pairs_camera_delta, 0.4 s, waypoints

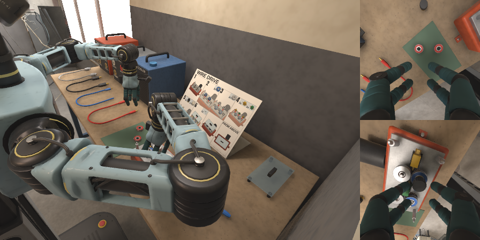R -89 122 684, -19 77 61, -51 46 -73, 36, tips 19 -26 131, 19 27 131, -19 25 131, -19 -25 131. L -223 -91 880, -6 81 59, 1 59 -81, 28, tips 19 22 131, 19 -22 131, -19 -21 131, -19 22 131. Base. Camera 1456, 6 -81 -58

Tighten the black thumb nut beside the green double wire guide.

R: position x=-2 y=+7 z=-10 rotation rx=+2.4 ry=-34.2 rz=-24.7 thumb thumb_x=+0 thumb_y=+0 thumb_z=+0 index index_x=+0 index_y=+0 index_z=+0 middle middle_x=+0 middle_y=+0 middle_z=+0 ring ring_x=+0 ring_y=+0 ring_z=+0 | L: position x=+0 y=+0 z=+0 grip=+1 thumb thumb_x=+0 thumb_y=+0 thumb_z=+0 index index_x=+0 index_y=-1 index_z=+0 middle middle_x=+0 middle_y=+0 middle_z=-1 ring ring_x=+0 ring_y=-1 ring_z=+0 | base forward=+0 left=+0 turn_left=+0.0
